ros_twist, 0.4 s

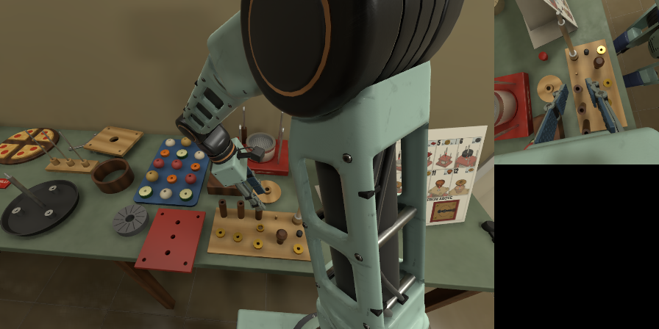R 372 134 125, 2 -46 -89, -100 -3 0, 44. Base. Head 4 46. Camera 0 140 637, 69 5 -72, 7 -100 0

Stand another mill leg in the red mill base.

twist: {linear: {x: 0.004, y: 0.001, z: -0.039}, angular: {x: -0.01, y: 0.00, z: -0.01}}
gripper: {position: 0.044}
cmd_vel: {linear: {x: 0.000, y: 0.000}, angular: {z: 0.000}}
head: {pan: 0.00, tilt: 0.00}
